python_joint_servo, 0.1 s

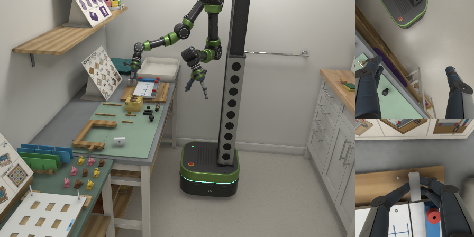R joints -25 30 48 34 -58 95, 624 62 60, 21 -7 -97, 3 -100 7, 13, tips 0 -15 144, 12 15 146, -12 15 146. L joints 65 -18 125 -38 -98 -113, 137 488 168, 0 -6 -100, -78 62 -4, 126, tips 0 75 145, 12 -74 147, -12 -74 147. Torso joints 816. Base. Camera 119 2347 949, 6 -89 -46, -100 -8 3
right.servo_j([-0.428, 0.518, 0.846, 0.599, -1.007, 1.651])
right.gripper.move(0.013)
right.move_thumb(0.000, -0.015, 0.144)
right.move_index(0.012, 0.015, 0.146)
right.move_middle(-0.012, 0.015, 0.146)
left.servo_j([1.132, -0.308, 2.178, -0.658, -1.702, -1.966])
left.gripper.move(0.126)
left.move_thumb(0.000, 0.075, 0.145)
left.move_index(0.012, -0.074, 0.147)
left.move_middle(-0.012, -0.074, 0.147)
torso.move(0.816)
base.move(0.000, 0.000, 0.000)

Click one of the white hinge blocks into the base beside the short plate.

right.servo_j([-0.427, 0.545, 0.759, 0.620, -0.960, 1.611])
right.gripper.move(0.000)
right.move_thumb(0.000, 0.012, 0.131)
right.move_index(0.012, -0.010, 0.134)
right.move_middle(-0.012, -0.010, 0.133)
left.servo_j([1.125, -0.306, 2.175, -0.660, -1.706, -1.962])
